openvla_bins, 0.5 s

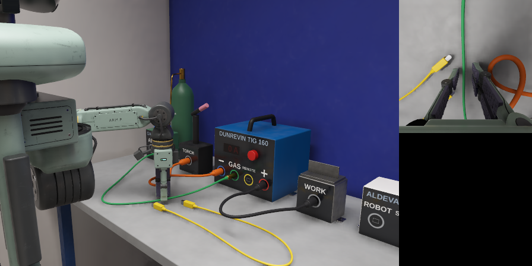R -111 185 1086, 0 97 23, -16 -22 96, 28. Base. Camera 450, 0 -98 -22

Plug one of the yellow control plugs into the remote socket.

127 96 111 129 89 116 59 128 128 128
